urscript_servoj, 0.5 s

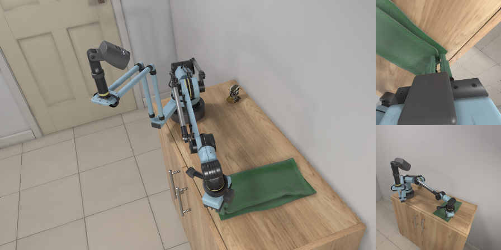R joints 55 73 97 7 99 -52, 336 -440 42, 0 20 -98, -4 -98 -20, 14. Camera 606 -1028 910, -40 66 -63, 89 44 -10
servoj([0.9634, 1.2802, 1.6914, 0.1193, 1.7328, -0.9147])
rq_move(218)

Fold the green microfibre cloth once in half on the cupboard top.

servoj([0.9636, 1.2646, 1.6420, 0.1195, 1.7331, -0.9135])
rq_move(189)
